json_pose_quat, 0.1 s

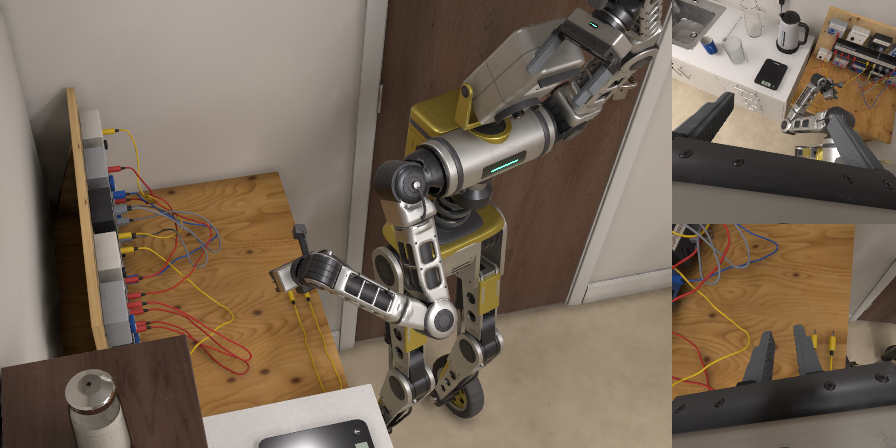R -40 -454 147, -72 -3 -69, -4 100 0, 24. L 273 -103 735, 4 -75 -67, -99 6 -12, 110. Base. Camera 1101 -1117 1646, -57 40 -71, 54 84 5
{"right": {"position": [-0.040, -0.454, 0.147], "rotation": [0.393, 0.021, -0.919, 0.008], "gripper": 0.024}, "left": {"position": [0.273, -0.103, 0.735], "rotation": [0.257, 0.608, -0.681, 0.318], "gripper": 0.110}, "base": [0.000, 0.000, 0.000]}

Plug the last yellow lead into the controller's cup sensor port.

{"right": {"position": [-0.043, -0.422, 0.099], "rotation": [0.388, -0.068, -0.919, -0.027]}, "left": {"position": [0.273, -0.104, 0.735]}}
